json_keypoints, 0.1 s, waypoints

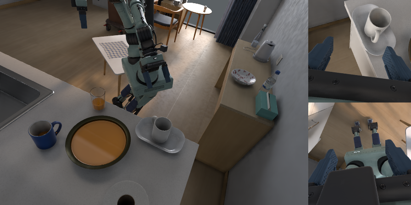R 297 22 279, 0 0 -100, 0 -100 0, 94. L 19 490 201, -18 69 -70, 97 26 0, 94. Camera 340 1069 710, -35 -63 -70, -93 34 15
{"right": {"points": [296.7, 21.7, 399.0, 296.7, 78.7, 279.0, 296.7, -35.3, 279.0]}, "left": {"points": [41.1, 407.6, 285.1, 74.6, 504.8, 200.8, -35.6, 475.6, 200.6]}}

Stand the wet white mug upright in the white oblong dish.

{"done": true}
